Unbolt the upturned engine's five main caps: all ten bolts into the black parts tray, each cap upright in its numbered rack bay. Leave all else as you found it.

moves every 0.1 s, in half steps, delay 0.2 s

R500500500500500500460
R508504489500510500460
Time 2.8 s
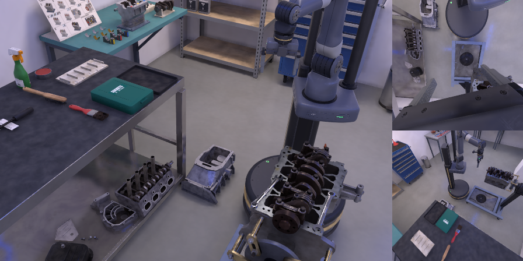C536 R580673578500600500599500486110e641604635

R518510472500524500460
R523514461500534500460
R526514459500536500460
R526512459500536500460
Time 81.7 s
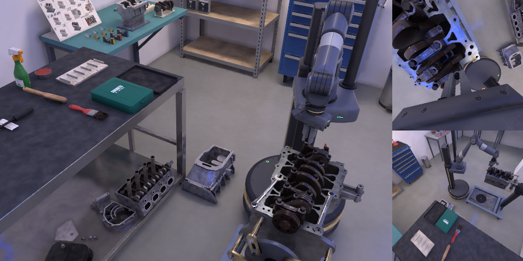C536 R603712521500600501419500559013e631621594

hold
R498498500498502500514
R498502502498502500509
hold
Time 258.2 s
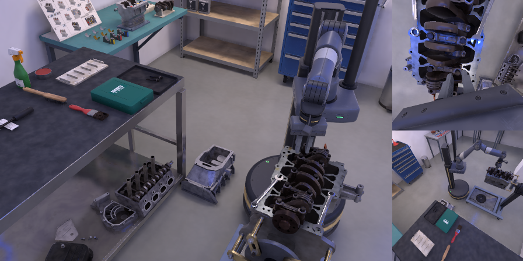C536 R593709503500600500400500504022e624635580

hold
R499498504
R499498506
hold
R499498504
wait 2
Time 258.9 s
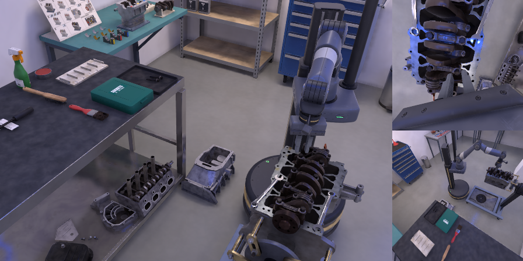C536 R593709503500600500400500504022e624635581

R501508504
R503516504
R501518504
R500518502
R500518502
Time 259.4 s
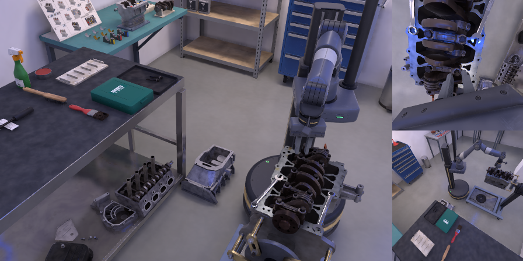C536 R593712504500600500400500504022e624635581

R502516502
R502510502
hold
hold
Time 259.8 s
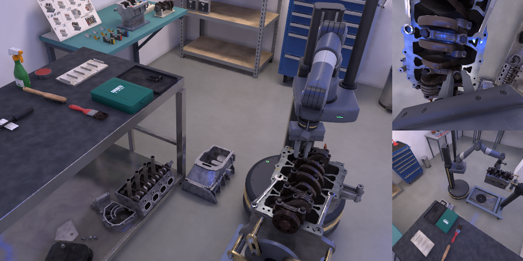C536 R593715504500600500400500504022e624635580

hold
R500498502500502500478
hold
R500498502500500500500
hold
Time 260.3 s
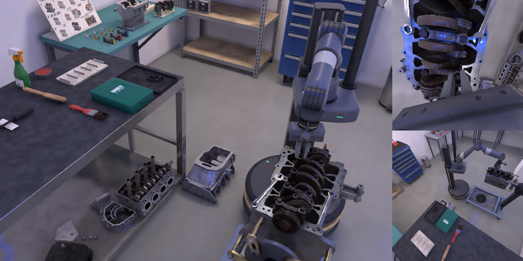C536 R593715504500600500400500505013e624636580

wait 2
R498498502500480500500
R499498504500460500500
R499498504500452500500
R499498504500452500500
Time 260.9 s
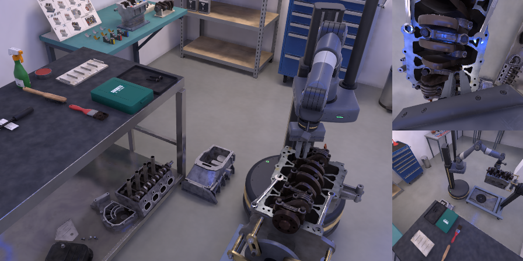C536 R593715504500600500400500491013e624636580

R499498504500452500500
R499498504500454500500
R499498504500472500500
R499498504500490500500
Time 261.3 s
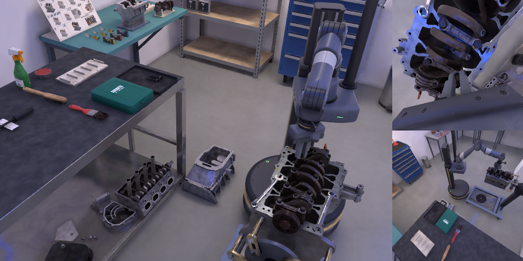C536 R593715504500600500408500462013e624636580

hold
hold
R499496504500456500500
R497496504500412500500
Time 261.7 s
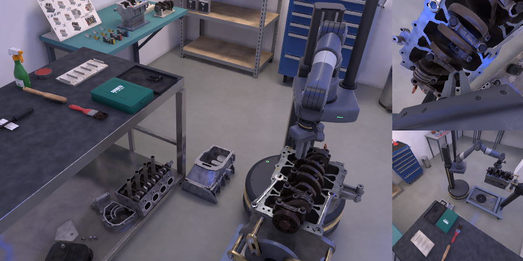C536 R593715504500600500411500454013e624635580

R497496504500394502500
R499496504500392502500
R499498504500392500500
R499498504500390500500
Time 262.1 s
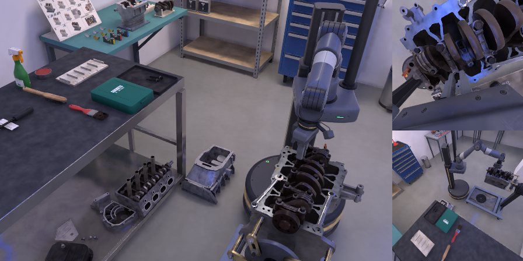C536 R593715504500600500454500411013e624635580

R497498504500394500500
R497498504500392500500
R497498504500392502500
R498498502500394502500
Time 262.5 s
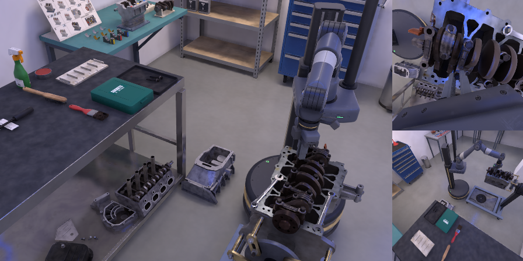C536 R593715504500600500532500405013e624635580

R498498502500392500500
R498498502500392500500
R499498504500392502500
R499498504500392502500
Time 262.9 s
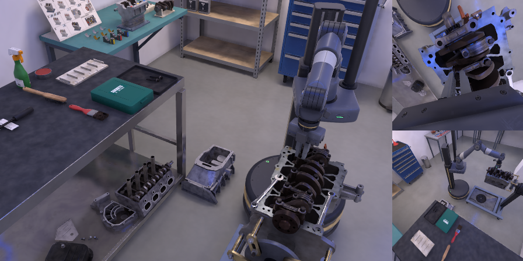C536 R593715504500600500590499456013e624636580

R499498504500390502500
R497496504500392500500
R497496504500392500500
R498496502500394502500
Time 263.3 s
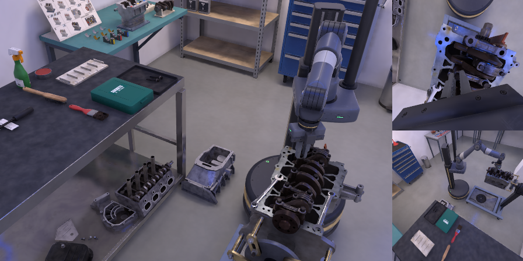C536 R593715504500600500590500544013e624635580

R500496502500392502500
R500498502500392502500
R500498502500394502500
R500498502500394502500
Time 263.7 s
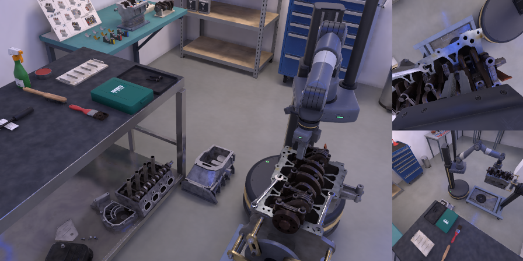C536 R593715504500600500540500591013e624635580

R500498502500394502500
R499498504500392500500
R499496504500394500500
R499496504500400502500
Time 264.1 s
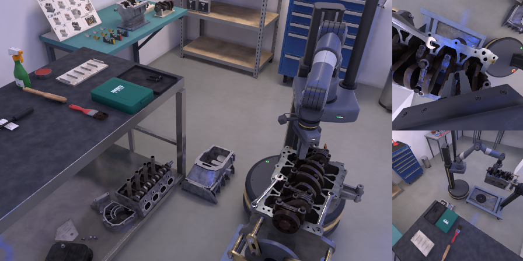C536 R593715504500600500454500589013e624635580

R499496504500438500500
R499496504500476500500
hold
hold
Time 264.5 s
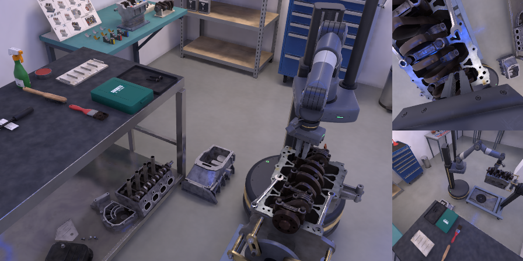C536 R593715504500600500418500557013e624635580

R499496504500502500515
R499496504500502500509
hold
hold
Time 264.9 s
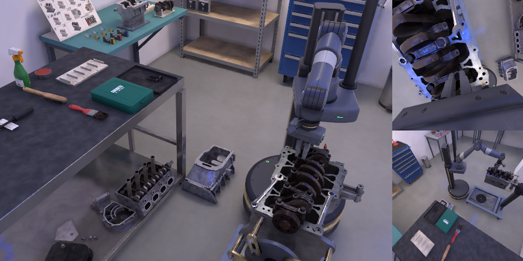C536 R593715504500600500418500557021e624635580

R502500502500508500500
R502500502500544500500
R500498502500584500500
R500498502500604500500
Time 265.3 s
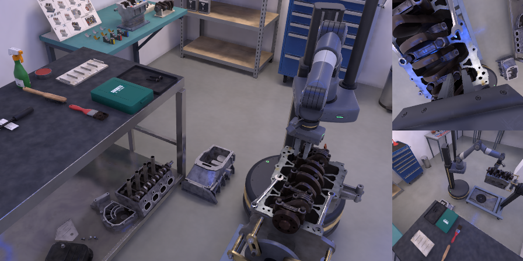C536 R593715504500600500427500568022e624635580

R500498502500608500500
R500498502500606500500
R500498502500608500500
R500498502500608500500
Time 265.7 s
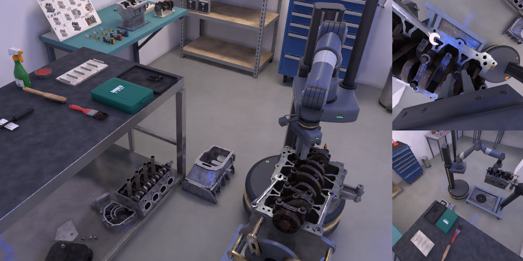C536 R593715504500600500487500599022e624635580

R500498502500608500500
R500498502498606500500
R500500502498608500500
R500498502500610500500
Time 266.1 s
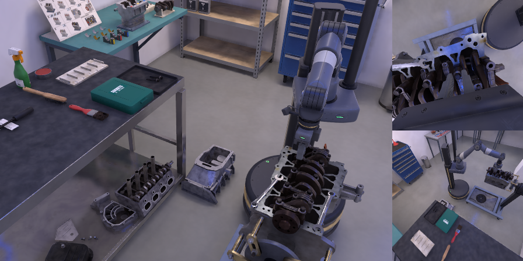C536 R593715504500600500562500578022e624635580

R500498502500606500500
R502498502500606500500
R502498502500606500500
R500498502500610500500
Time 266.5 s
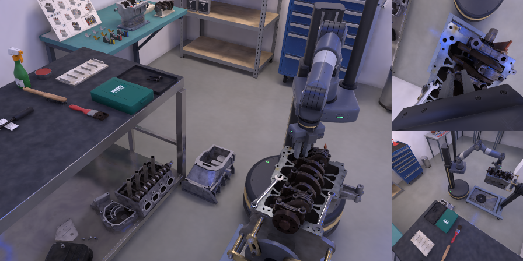C536 R593715504500600500600500500022e624635580

R500498502498610500500
R500498502498608500500
R499498504500606498500
R499498504500608498500
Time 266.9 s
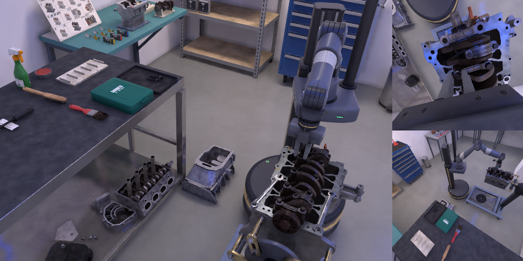C536 R593715504499600500569500427022e624635580

R500498502500608500500
R502498502500608500500
R502500502498606500500
R500500502498608500500
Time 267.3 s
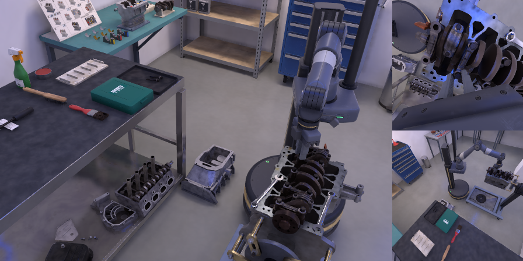C536 R593715504500600500505500400022e624636580

R500498502500610500500
R502498502500610500500
R502498502500600500500
R500496502500562500500
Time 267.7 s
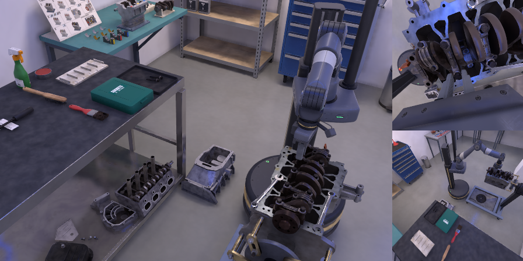C536 R593715504500600500431500428022e624635580

hold
hold
R499500504500500500478
hold
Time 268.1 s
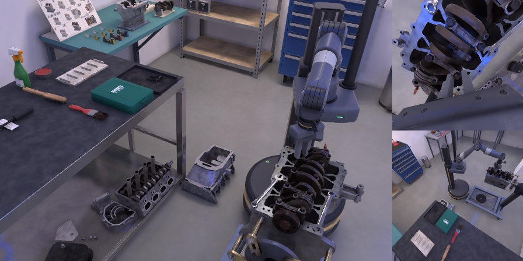C536 R593715504500600500409500458022e624635580

hold
R500498502
hold
hold
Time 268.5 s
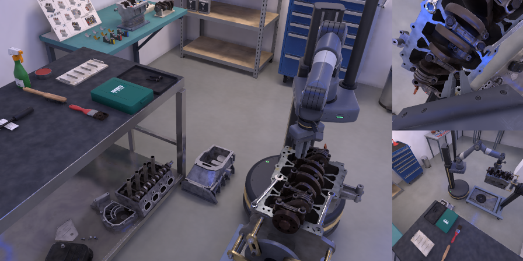C536 R593715504500600500409500458013e624635580

R500496502500454500500
R500496502500410500500
R500496502498396500500
R500496502498392500500
R500496502500392500500
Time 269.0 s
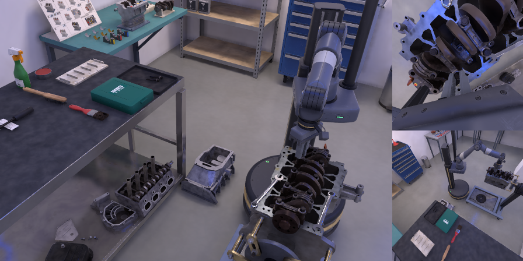C536 R593715504500600500434500425013e624635580

R502498502500392500500
R502496502500394500500
R501496504500394500500
R501496504500392500500
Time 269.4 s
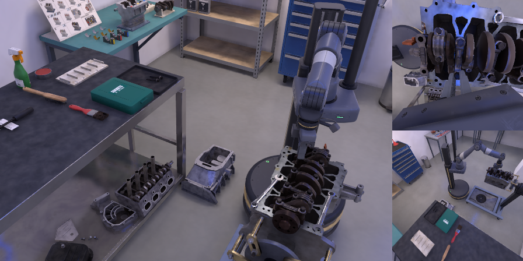C536 R593715504500600500509500400013e624635580

R501496504500392500500
R501496504500392500500
R499496506500394502500
R499496506500392502500
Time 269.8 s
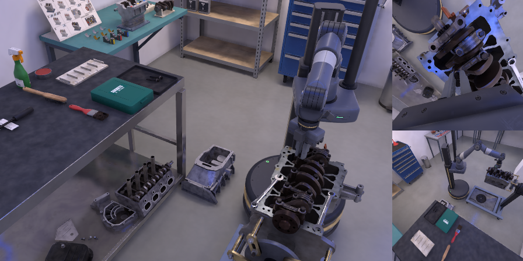C536 R593715503500600500578500438013e624635580

R499496506502392500500
R499496506502394500500
R499496506502394502500
R499496506502392502500
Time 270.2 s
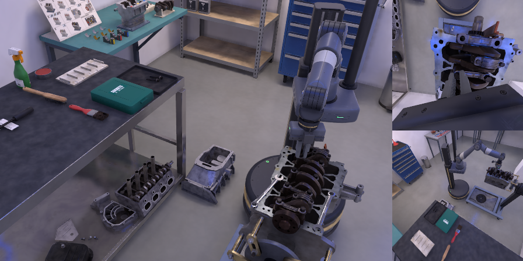C536 R593715503500600499599500513013e624635580

R499496506500394500500
R499496504500392500500
R499496504502392502500
R497496504500392502500
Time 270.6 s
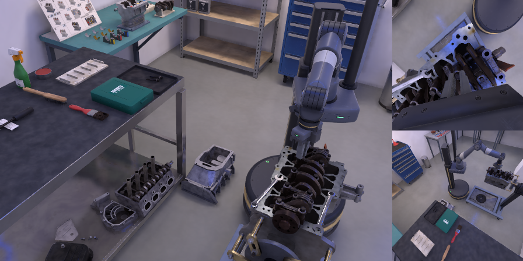C536 R594715504501600499559500580013e624635580

R497496504500390502500
R497496504500392502500
R498498502500394502500
R498498502500392502500
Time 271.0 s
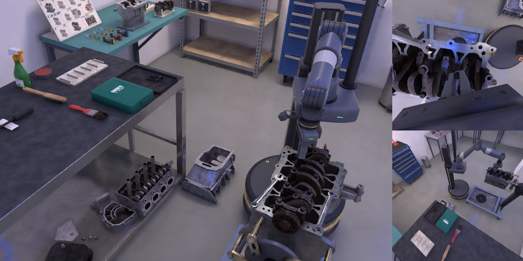C536 R594714504500600500483500599013e624635580

R498498502500400502500
R498498502500438500500
hold
hold
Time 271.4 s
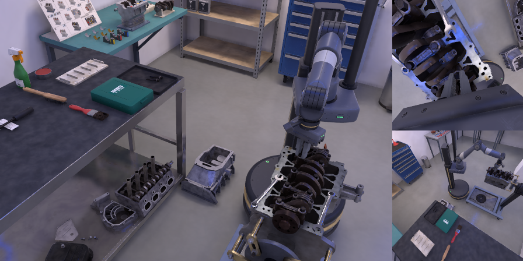C536 R594714504500600500419500559013e624635580

hold
R498498500500500502514
R498498500500500502509
hold
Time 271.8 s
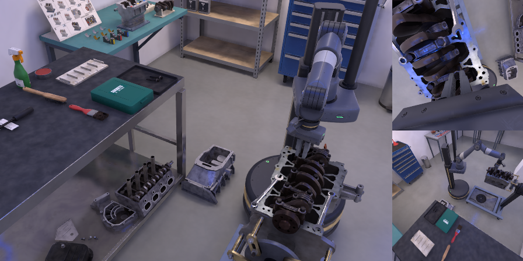C536 R593714504500600500418500557015e624635580

hold
R501498504498524500500
R501498504498568500500
R500498502500598500500
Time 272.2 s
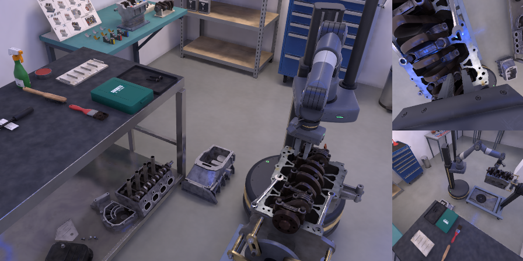C536 R593714504500600499427500568022e624635580

R500498502500606498500
R500498502500606500500
R499498504500608500500
R502500502500608500500
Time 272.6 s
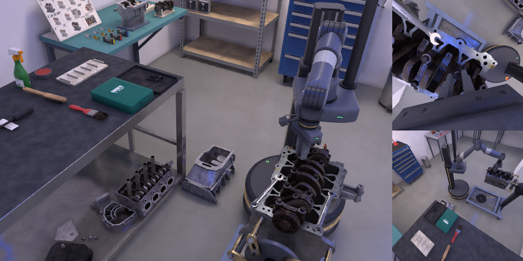C536 R593714504500600500487500599022e624635580

R500498502500610500500
R500498502500608500500
R500498502498608500500
R500498502498608500500
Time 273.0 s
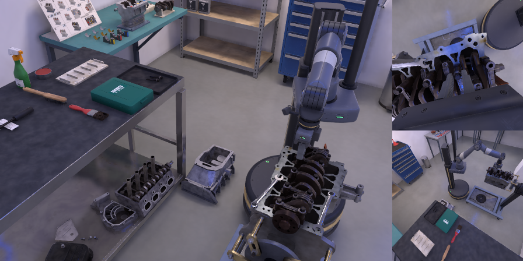C536 R593714504500600500563500578022e624635580

R502498502500608500500
R502498502500606500500
R500498502500606500500
R500498502500606500500
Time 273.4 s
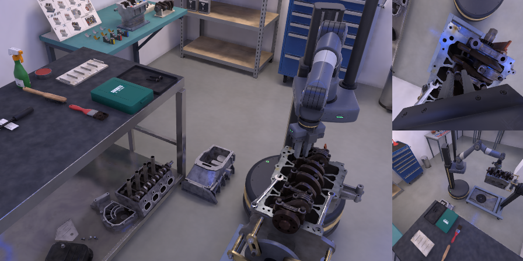C536 R593714504499600500600501509022e624635580

R499498504498610500500
R501498504498608500500
R500498502500608498500
R500498500500606498500
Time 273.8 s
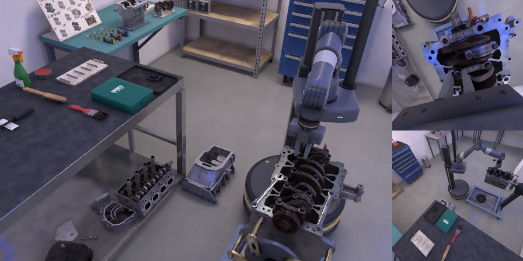C536 R593714504500600500569500427022e624635580

R500498502500608500500
R499498504500606500500
R500498502498606500500
R500498502498606500500
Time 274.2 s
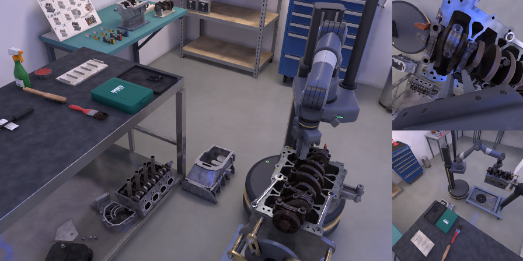C536 R593714504500600500504500400022e624636580

R502498502500608500500
R502498502500608500500
R500498502500606500500
R499498504500584500500
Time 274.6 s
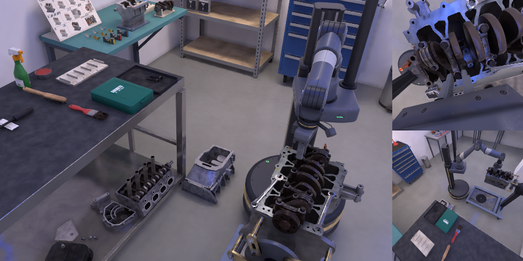C536 R593714504500600500425500434022e624635580

R500498502500542500500
hold
hold
R499500504500500500478
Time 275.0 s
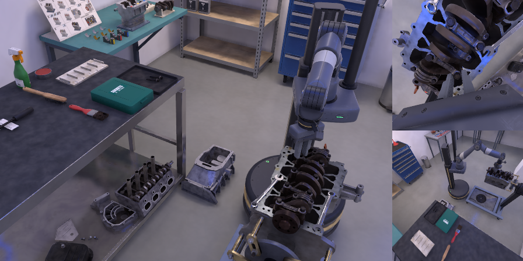C536 R593714504500600500409500458022e624635580

hold
R500498502
hold
hold
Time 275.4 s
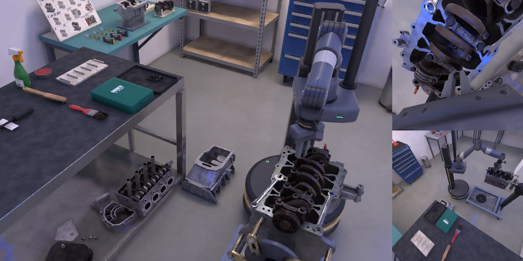C536 R593714504500600500409500459013e624635580

hold
R500498502498454500500
R500498502498410500500
R500498502500394500500
R500498502500392500500
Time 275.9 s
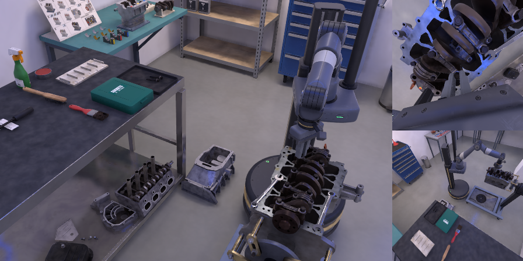C536 R593714504500600500427500431013e624635580

R502498502500390500500
R502498502500392500500
R502498502500394500500
R502496502500392500500
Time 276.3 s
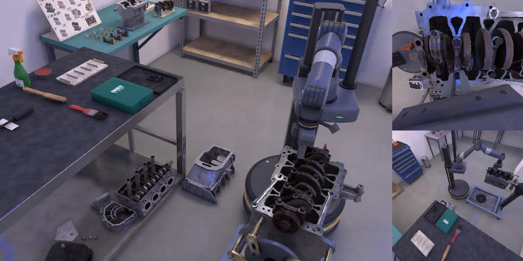C536 R593714504500600500499500400013e624635580

R502496502500392500500
R500498502500390500500
R499496504500392500500
R499496504500392500500
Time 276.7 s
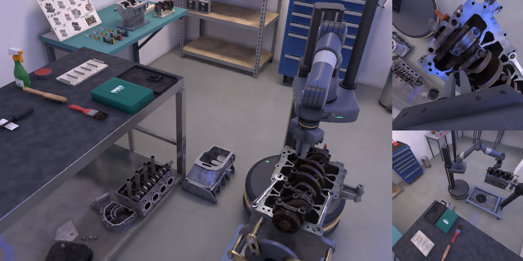C536 R593714503500600500579500438013e624636580

R499496504500394500500
R499496504500394500500
R499496504500392500500
R499496504500392500500
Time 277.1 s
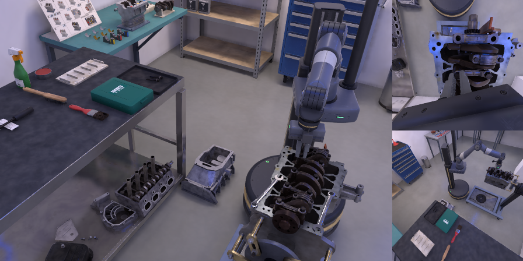C536 R593714503500600500600500503013e624636580

R497496504500392500500
R497496504500394500500
R497498504500392500500
R497498504500392500500
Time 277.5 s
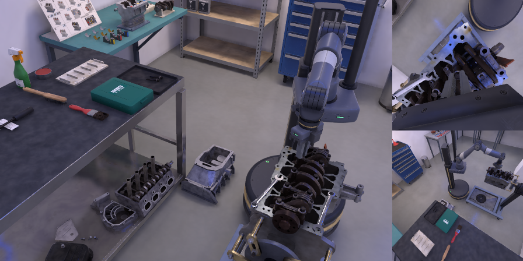C536 R594714504500600500567500574013e624636580

R497498504500392500500
R497498504500392500500
R497498504500392500500
R497496504500392500500
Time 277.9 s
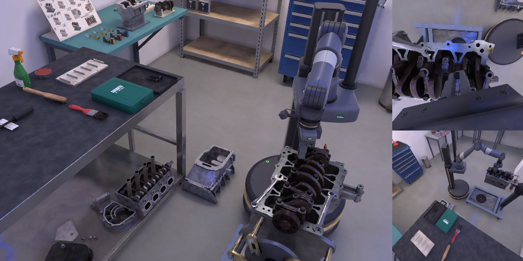C536 R594714504500600500493500600013e624635580

R497496504500392500500
R497496504500400500500
R497496504500436500500
hold
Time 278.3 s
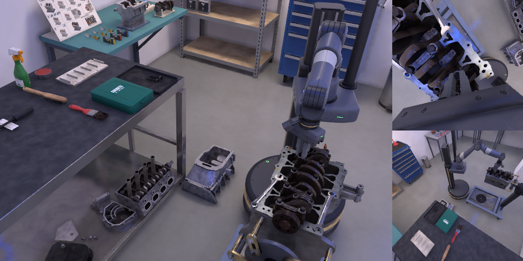C536 R594714504500600500424500565013e624635580

hold
R498496502500500500500
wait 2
R498496502498502500514
R498496502498502500509
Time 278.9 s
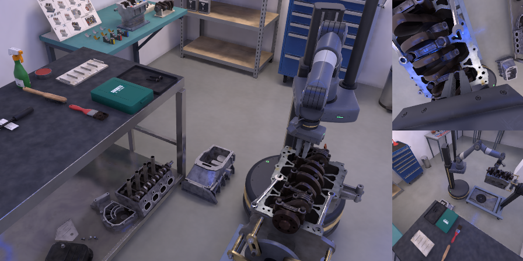C536 R593714504500600500418500557013e624635580

hold
hold
R502500502500508500500
R500500502500544500500
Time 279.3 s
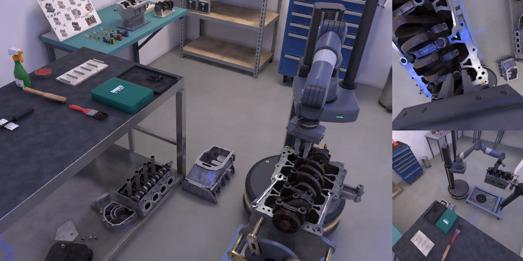C536 R593714504500600499418501558022e624635580

R500498502500584500500
R500498502500604500500
R502498502500608500500
R502498502500606500500
